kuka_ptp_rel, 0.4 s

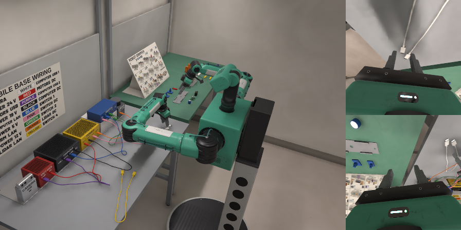R joints 117 93 -102 124 92 -79 12, 469 -450 175, 38 14 -91, -34 94 0, 60. L joints 85 3 -88 94 94 -77 -31, 455 -176 60, -15 -25 -96, 86 -51 0, 38. Torso joints 547. Base. Camera -148 1388 1178, 28 -80 -53, -92 -39 9

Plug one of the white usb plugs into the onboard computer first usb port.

R: PTP_REL {A1 0.09, A2 -0.05, A3 0.10, A4 -0.07, A5 0.12, A6 -0.16, A7 -0.01}
L: PTP_REL {A1 -2.02, A2 -1.58, A3 -2.84, A4 -0.81, A5 -2.42, A6 2.86, A7 1.17}
L: GRIP(30.5)
SET_torso({t1 -1.3})
